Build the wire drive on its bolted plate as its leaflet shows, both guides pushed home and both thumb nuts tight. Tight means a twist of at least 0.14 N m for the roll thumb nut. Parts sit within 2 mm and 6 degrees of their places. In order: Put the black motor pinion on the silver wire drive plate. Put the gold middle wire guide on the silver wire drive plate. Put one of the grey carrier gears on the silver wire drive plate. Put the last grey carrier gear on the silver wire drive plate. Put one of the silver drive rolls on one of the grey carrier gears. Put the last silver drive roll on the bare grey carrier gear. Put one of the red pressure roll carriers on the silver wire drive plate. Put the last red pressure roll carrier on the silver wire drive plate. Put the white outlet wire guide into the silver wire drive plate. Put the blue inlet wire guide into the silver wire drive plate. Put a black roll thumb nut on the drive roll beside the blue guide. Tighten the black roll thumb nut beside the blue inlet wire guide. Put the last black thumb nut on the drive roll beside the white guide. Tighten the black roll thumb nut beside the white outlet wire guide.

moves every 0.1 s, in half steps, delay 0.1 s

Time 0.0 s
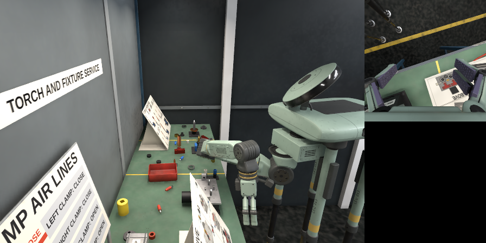C521 R564666432510598481471485406120e532645522

hold
R500494500
R500480500e500482500
R500466500e500466500
R500460500e500458500
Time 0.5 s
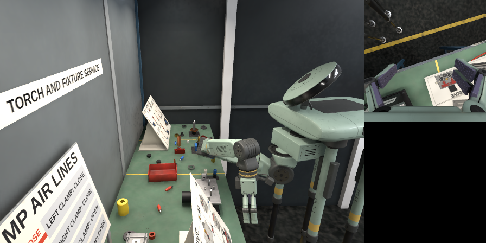C521 R564663432511598481471485406120e532643522

R500466500e501462502
R500478500e500476500
hold
hold
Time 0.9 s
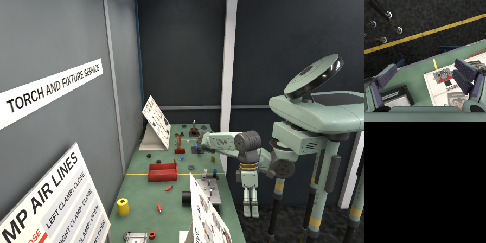C521 R564657432510598481471485406120e532635522

hold
hold
hold
R498490501499516503460
R494480502498532505460
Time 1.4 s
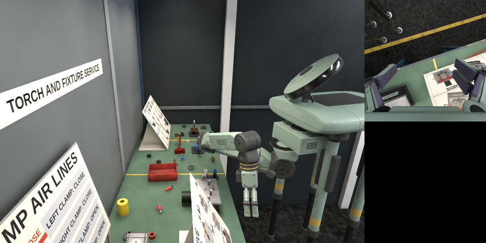C521 R564657432511598481471485406120e532635522

R487470507496548508460
R477470512496560508460
R467476516493566509460
R460482520490570508460
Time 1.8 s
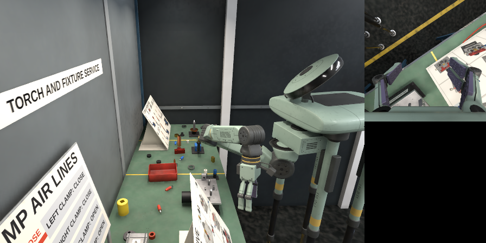C521 R561652434499597477442481421099e536626527

R457488523489570506460
R456490524486572503460
R456494524485572499460
R456494524485572495468e514496529
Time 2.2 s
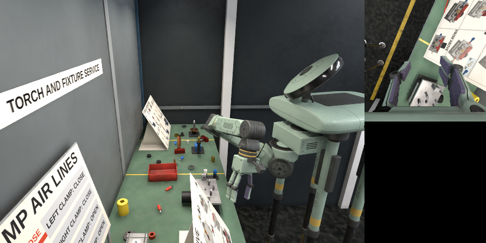C521 R552649439481595475411473463062e543618538

R457496522485568488500e497520522
R455500522481568483500e502520525
R456506520479568482500
R455510516478568485500
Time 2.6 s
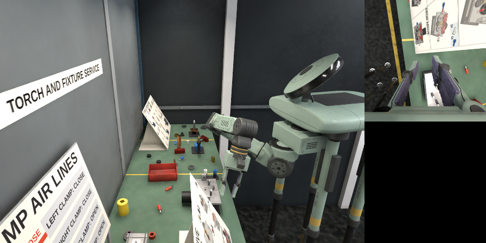C521 R542648444476594475403479516030e545619544

R457514511476564487500
R460516506477558489500
R461518503483542493500
R464518500490524497500
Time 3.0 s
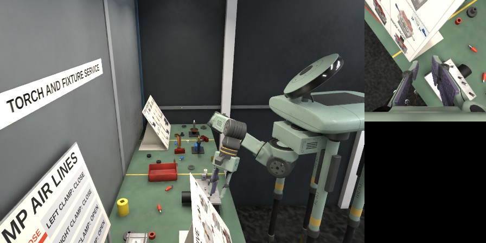C521 R533651446473592471422496562030e549620551

R464520500496512499500
R466518501
R479510501
hold
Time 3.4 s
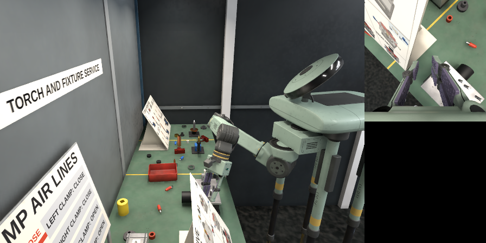C521 R525655446471591470430501571030e549622552

hold
hold
hold
R502500487
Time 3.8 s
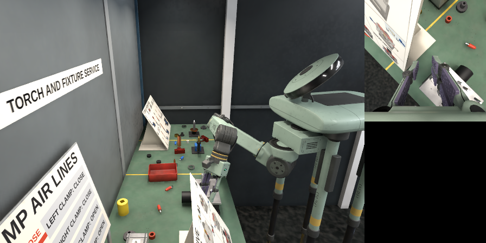C521 R524655446471591470429500571030e549623552

R501500474
R502500470
R502500470
R503500471e482504474
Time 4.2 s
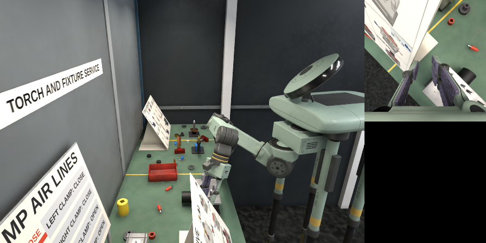C521 R525655442470591471429500571030e547621548

R503500473e480512473
R502500482e488508483
Re496502495
hold
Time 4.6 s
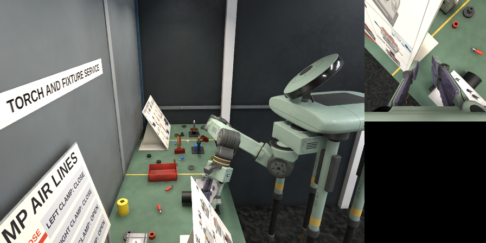C521 R525656437471591470429500571030e543622543

hold
hold
R507496519
R515488537500502500515
R513472548500508500500
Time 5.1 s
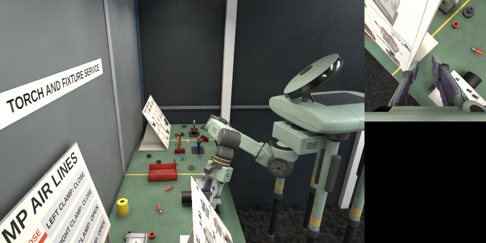C521 R526655438470591470429500571030e544622544

R507456549501516497500
R495436546502524495500
R484420546502530495500
R478416546501530496500
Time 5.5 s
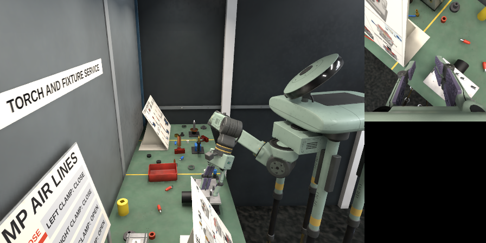C521 R527646449469591474438501578045e550618551

R473420550501530497500
R469436562501530497500
R465458574499530498500e528490526
R464500578499532498500e525512540
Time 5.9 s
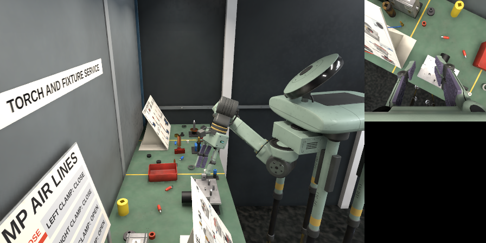C521 R521629460466592482457502590045e557609553

R468538573499530498500
R474556558500526500500
R481556543500522500500
R488546527500518500500
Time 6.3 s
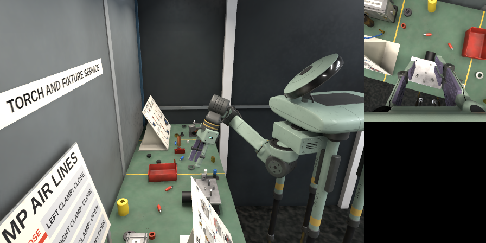C521 R515634476464592488478504597045e562614562

R493530515500512500500
R496514508
R499504503
hold
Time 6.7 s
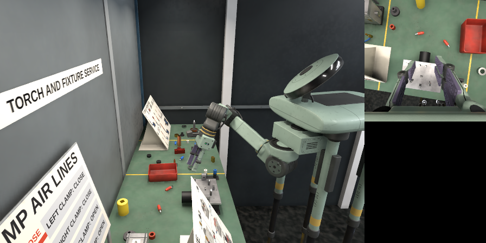C521 R513641480463592491487504599045e564616565

hold
B499498496
B495491485
B489481470
R500498506498500501500 B484473456
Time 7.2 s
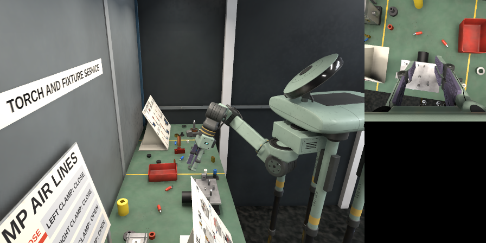C521 R512641483463593493489503599045e565616568

B481468448
B480467447
R502500499 B482471453
B486477462
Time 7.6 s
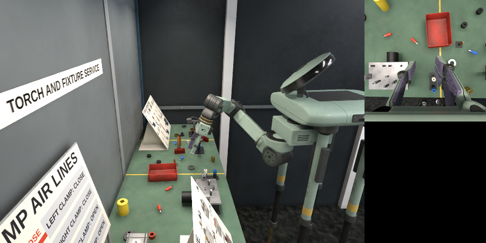C521 R514641522462592497503504600045e578616598

B492486476
hold
hold
hold
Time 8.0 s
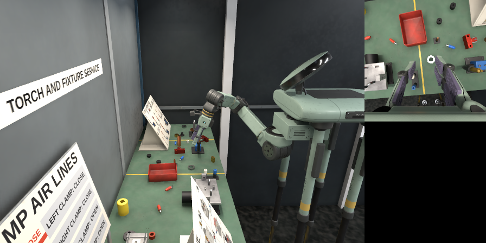C521 R518641543461592500511505599045e588616613

hold
hold
hold
hold
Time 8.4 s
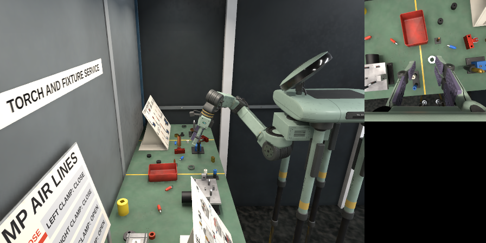C521 R517641542462592500511504599045e587616612

R497498521499510498500
R495498547496520498500
R491498570494530499500
R489498589493538500500
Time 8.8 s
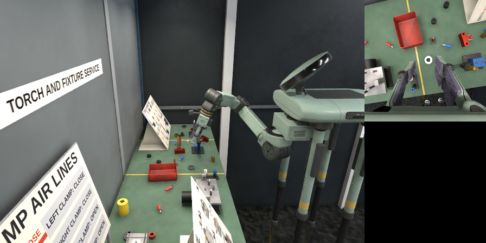C521 R517641548463593502521506598045e590616614

R486498600492544503500
R485500605493546504500
R485504608493548504500
R485506608493548504500
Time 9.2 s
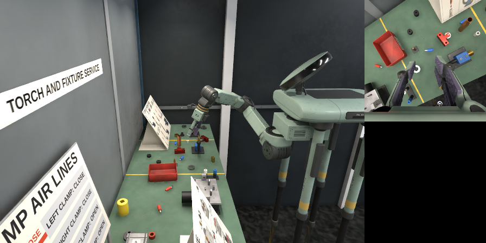C521 R514641570463592509551512585045e599618618

R485506605492548505500e530512514
R486508607492548505500e528514513
R485512605493546507500e524512511
R485512608493548507500
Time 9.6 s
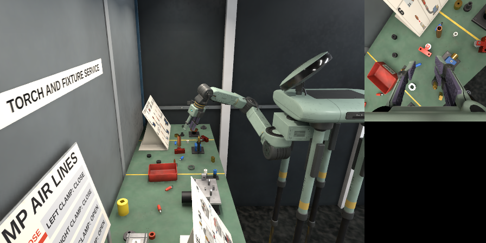C521 R511642593464592516577519561045e607620621

R485514605493546504500
R487516604494546502500
R488518606493548497500
R488520606494550494500
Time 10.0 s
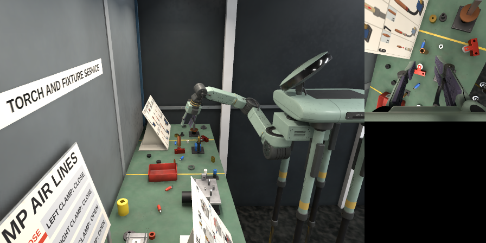C521 R508646617469592523593524529045e609622623

R487522597498548489500
R489522589500544486500
R489520579502540482500
R490522576505540475500
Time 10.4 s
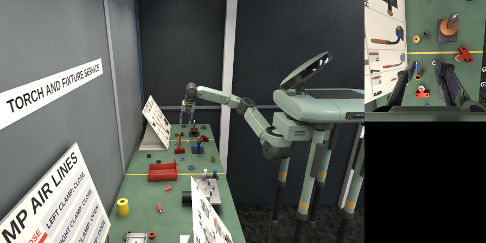C521 R506651638487595528599515494045e601621620

R490528576510542475500
R490534576512544478500
R493546569515544483500
R492554553517536489500
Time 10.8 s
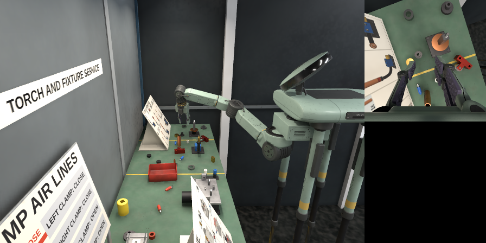C521 R504657655513594532593500463045e583622612

R494552530512522497500
R497542509507510500500
R500524500
hold
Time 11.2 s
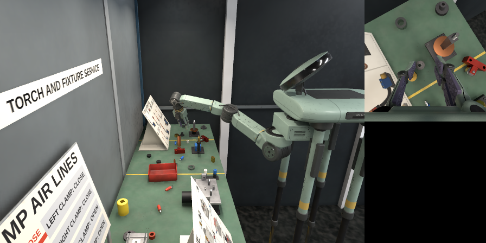C521 R504667661522591536586500449045e575628610

hold
hold
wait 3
R497500499
hold
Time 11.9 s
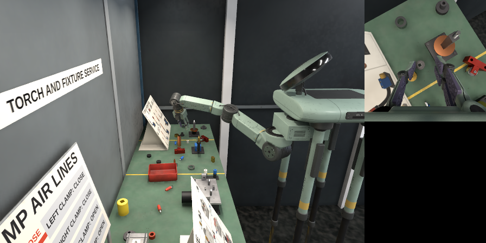C521 R504668660521591537586500449045e575628610

hold
hold
R497496502500494500490
R492494503500488500500
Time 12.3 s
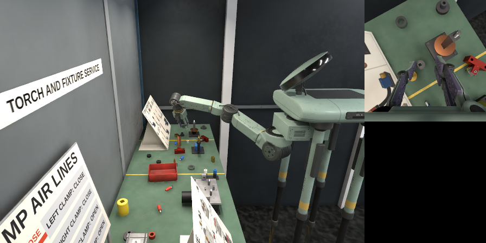C521 R503668660521591537587500450045e575628610

R486504507500482500500
R482522509500478500500
R486536507500476500500
R493540504500476500500
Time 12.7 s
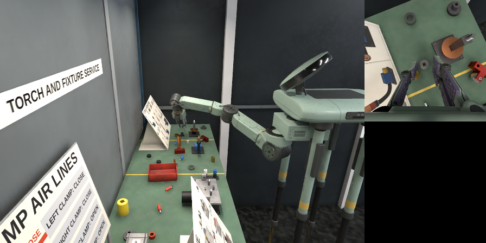C521 R500670662516591539593500463035e575629610

R499534503500484500500
R500530500498490501500
R500528500
R500526500500498500473
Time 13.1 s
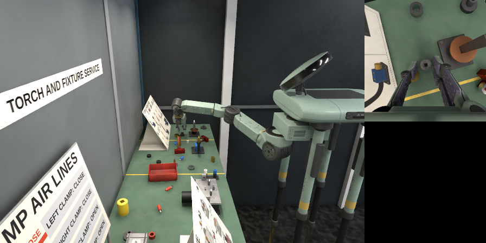C521 R500677662512591541596500473035e579632614

R500516500
R500508500
hold
hold
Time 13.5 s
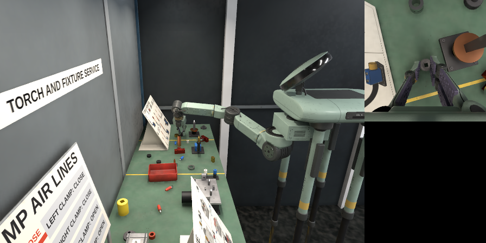C521 R500681662511591541597500474019e580633615

hold
hold
hold
R500498500
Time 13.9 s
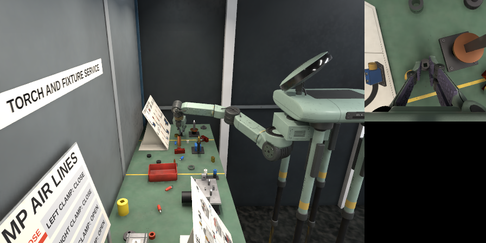C521 R500681662511591541596500474016e580633615

R500486500
R500474500
R500470500
R500474500
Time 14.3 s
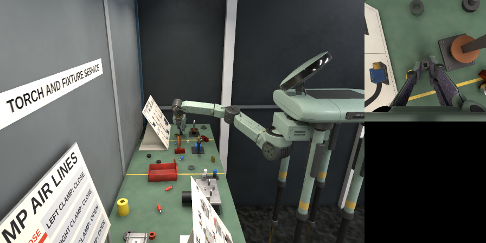C521 R500677662511591541597500474016e580632615

R499484498
hold
hold
hold
R503486483498496501500
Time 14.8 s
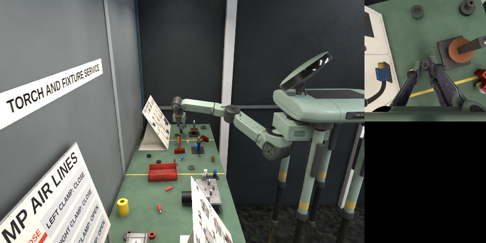C521 R500674662511591541596500474016e579630614

R506470465497488502500
R509454441495482503500
R515450424492478505500e550474518
R516448411489474509500e556478520
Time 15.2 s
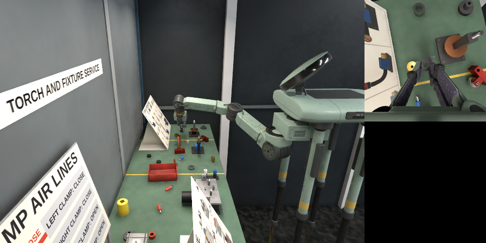C521 R500669655506592540598501481016e585627616

R515450406489472512500
R516452404490470514500
R516454401491470515500
R518456400491470515500
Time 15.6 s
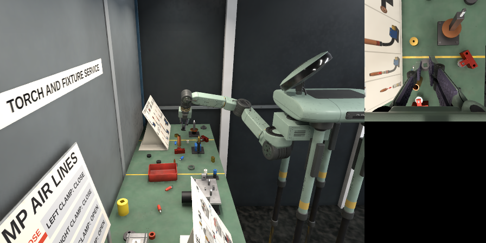C521 R504658635490594534600510502016e597622620

R517458398491470515500
R519462397493470514500
R519464394495470510500
R520468396495472508500
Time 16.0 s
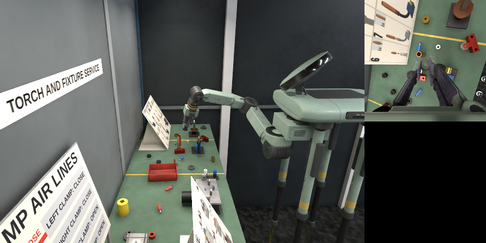C521 R507649613472593525595522523016e607620621

R520470396496474505500
R523472392497472502500
R522476395497472499500e483494492
R523478392499472498500e475492490
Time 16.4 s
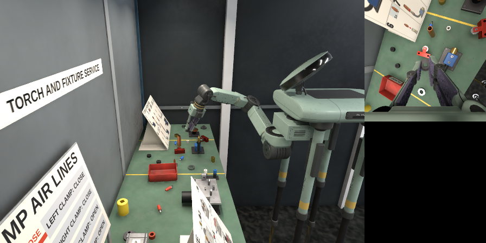C521 R512642590464592517587526542016e608617621

R524482394499474498500
R524482391499474498500
R524486391498472497500
R523488392499472496500
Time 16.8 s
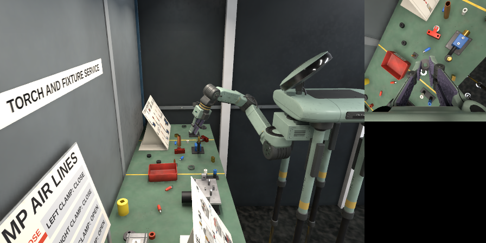C521 R517638567462592510577526558016e603614618

R524490391499472496500e451486472
R524492391501474497500e429506472
R524496394502474496500e425504465
R524500391504474495500e436484453
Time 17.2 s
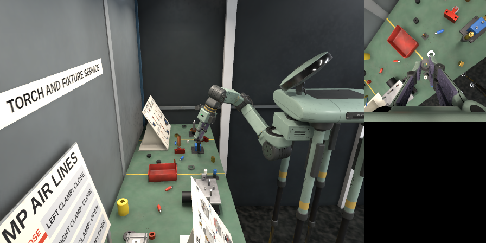C521 R522636543463593503565524573016e592612612

R525502393505476497500e443476446
R525502393508474497500e425492439
R523506396508474497500e426492431
R524512394511476498500e426492419
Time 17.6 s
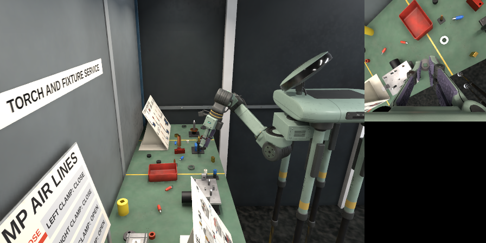C521 R528636520465594501550518585016e577609600

R525514395513478501500e429494410
R522516395515476505500e439488403
R521522398518476505500e439496396
R522528402514476507500e449500400
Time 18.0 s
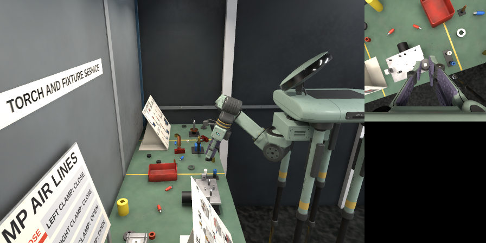C521 R533639497465594504534509594016e562606581

R519534411512478507500e465498413
R513534436509482506500e471512438
R510536460503486505500e468534459
R503534483e476532485
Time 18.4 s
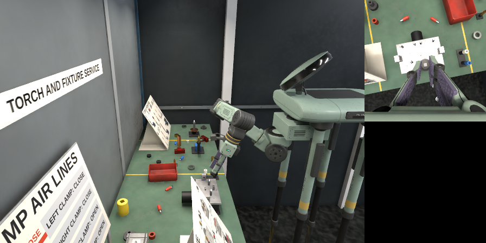C521 R537646478460591508518500598016e552607562

R501526497500498500500e489518498
R500514500
hold
hold
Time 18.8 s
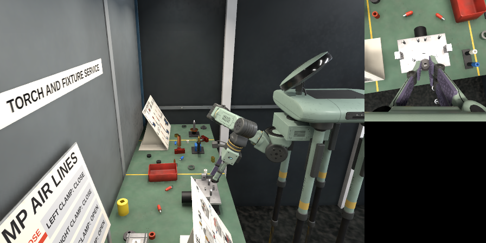C521 R537652476458591507515500599016e549612560

hold
hold
R497508502
R494518502
R494524502
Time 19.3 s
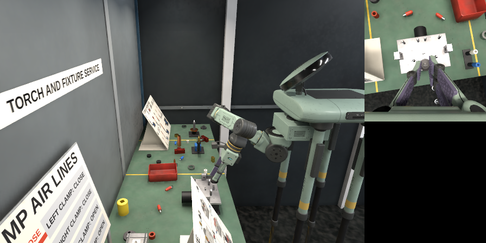C521 R536653476459591507515499599016e549612560

R497520499
R500512500
hold
hold
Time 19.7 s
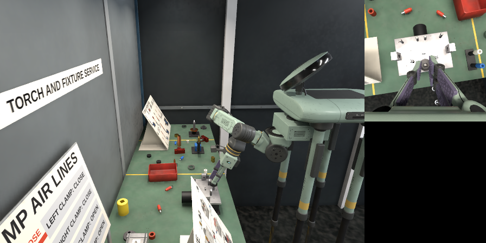C521 R536657476459591507515500599016e548614561

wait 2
R500498500500498500500
R500500500
R500508500
R500514500
R500510500
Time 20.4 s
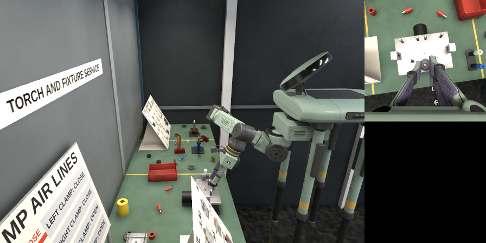C521 R536657476459591506514500599016e548614561

hold
hold
hold
R500508500
R500516500
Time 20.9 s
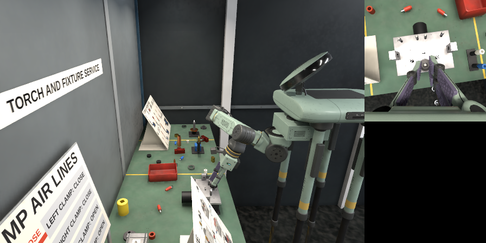C521 R536659476459591506515500599016e548614561

R500520500
R500518500
R500510500
hold
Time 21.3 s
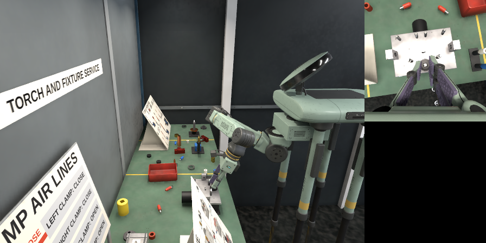C521 R536662476459591506514500599016e547616561

R500500500
hold
R500500500500500500514
R500500500500500500509
hold
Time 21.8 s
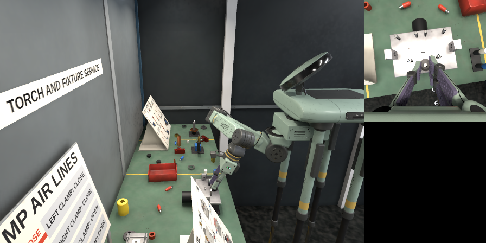C521 R536663476459591506515500599018e547616561

hold
hold
hold
R500478500
R501454502498502501525
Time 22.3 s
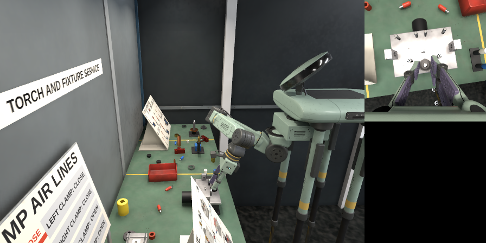C521 R536663476459591506514500599026e547616561

R502440513497508499500
R503436529497516495500e514482517
R506450561493526493500e518492546
R510470589488534493500e525506579
